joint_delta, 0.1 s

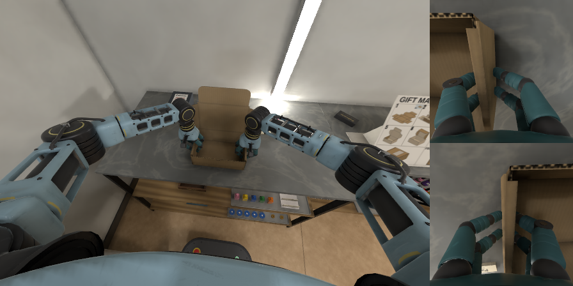R joints 67 21 -84 72 72 -79 -37, 523 -84 31, 0 3 -100, 2 100 3, 4, tips 18 -4 127, 19 16 129, -19 16 130, -19 -3 128. L joints 70 33 -87 77 76 -77 -46, 531 165 35, 0 -4 -100, 1 100 -4, 4, tips 19 -7 127, 19 -27 131, -19 -27 130, -19 -7 127. Torso joints 684. Base. Head 7 53. Camera 128 9 616, 60 7 -80, 12 -99 0

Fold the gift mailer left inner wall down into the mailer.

R500499499500500500499501t500498500i500502500m500502500r500498500 L508494488496507504504501t500502500i500498500m500498500r500502500 T502 B500500500 E501500
